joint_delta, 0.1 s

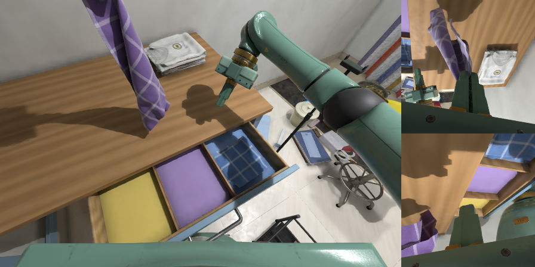R joints 79 15 -58 59 149 -133 -52, 529 -63 902, -49 44 -75, -60 -80 -8, 0. L joints 122 35 -71 99 146 -138 54, 516 163 1181, 35 -1 -94, 84 45 31, 2. Torso joints 254. Base. Head 0 57. Camera 172 0 1274, 54 0 -84, 0 -100 0

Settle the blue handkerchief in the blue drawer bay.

R500477525433512522508500 L500500500500500500500499 B500500500
